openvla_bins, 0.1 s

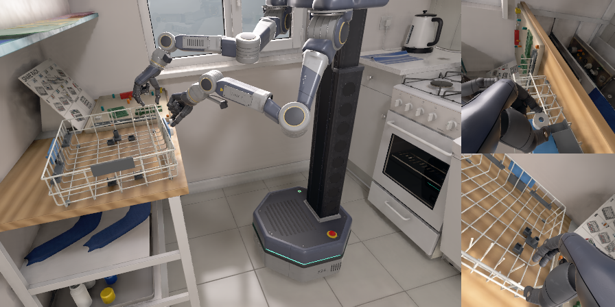R -324 -209 1129, 6 86 50, -93 23 -29, 40, tips 15 19 125, 23 74 125, 6 74 125, -10 40 66, -21 39 59. L -218 -120 1068, -61 78 16, 36 45 -82, 12, tips 16 -28 124, 16 -66 125, 7 -45 63, -10 -43 56, -22 -42 51. Base. Camera 1328, -6 -86 -50

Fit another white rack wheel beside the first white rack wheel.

128 128 128 128 128 128 107 128 128 128 128 128 128 128 128 128 128 128 128 128 128 128 127 129 127 128 128 128 0 128 128 128 128 128 128 128 128 128 128 128 128 128 128 128 128 128 128
